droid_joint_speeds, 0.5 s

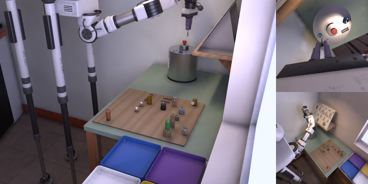R joints -11 112 -92 66 -69 97 95, 671 436 313, -1 0 -100, -30 -95 0, 13. Torso joints 666. Base. Camera 1095 -1257 741, -37 81 -46, 91 41 0

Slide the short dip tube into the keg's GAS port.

[-0.05, -0.06, -0.05, -0.01, -0.04, -0.05, 0.02, 1.00, 0.000, 0.000, 0.000, 0.000]
